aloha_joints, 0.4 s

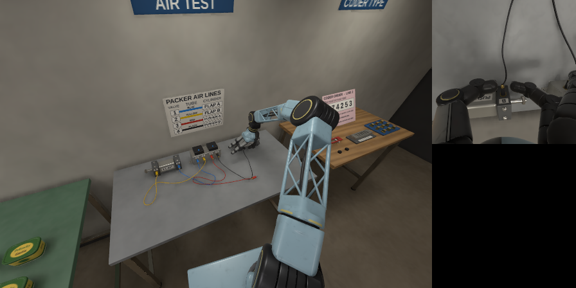R joints 41 61 35 76 -32 50 -94, 836 -270 93, 8 8 -99, -4 100 8, 23, tips 0 -24 158, 30 125 156, 0 22 160, -30 124 157. Torso joints 605. Base. Camera 20 181 915, 73 -19 -65, -26 -97 0
[0.713, 1.063, 0.605, 1.325, -0.551, 0.875, -1.639, 0.15, 0.000, -0.024, 0.158, 0.030, 0.125, 0.156, 0.000, 0.022, 0.160, -0.030, 0.124, 0.157, 0.605, 0.000, 0.000, 0.000]

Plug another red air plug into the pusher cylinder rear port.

[0.709, 0.934, 0.510, 1.529, -0.500, 0.735, -1.326, 0.15, 0.000, -0.024, 0.158, 0.030, 0.124, 0.157, 0.000, 0.022, 0.160, -0.030, 0.124, 0.158, 0.605, 0.000, 0.000, 0.000]
